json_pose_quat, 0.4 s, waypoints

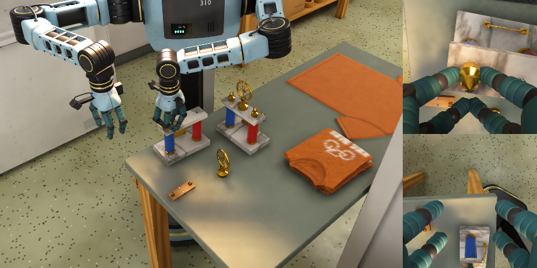R 436 -282 240, 0 0 -100, -87 -49 0, 49, tips 19 -33 131, 19 33 131, -19 32 131, -19 -32 131. L 356 -107 153, 0 0 -100, -60 80 0, 15, tips 19 15 130, 19 -16 130, -19 -5 131, -19 4 131. Base. Camera 1320 -154 985, -73 11 -67, 15 99 0
{"right": {"position": [0.436, -0.282, 0.240], "rotation": [0.001, 0.863, -0.505, -0.001], "gripper": 0.049, "thumb": [0.019, -0.033, 0.131], "index": [0.019, 0.033, 0.131], "middle": [-0.019, 0.032, 0.131], "ring": [-0.019, -0.032, 0.131]}, "left": {"position": [0.356, -0.107, 0.153], "rotation": [0.001, 0.315, -0.949, -0.001], "gripper": 0.015, "thumb": [0.019, 0.015, 0.130], "index": [0.019, -0.016, 0.130], "middle": [-0.019, -0.005, 0.131], "ring": [-0.019, 0.004, 0.131]}, "base": [0.000, 0.000, 0.000]}

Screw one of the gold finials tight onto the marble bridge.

{"right": {"position": [0.437, -0.281, 0.240], "gripper": 0.050, "index": [0.019, 0.032, 0.132]}, "left": {"position": [0.357, -0.109, 0.153], "rotation": [0.001, 0.255, -0.967, -0.002], "gripper": 0.000, "thumb": [0.019, -0.002, 0.123], "index": [0.020, 0.014, 0.114], "middle": [-0.019, 0.023, 0.111], "ring": [-0.019, -0.026, 0.110]}}
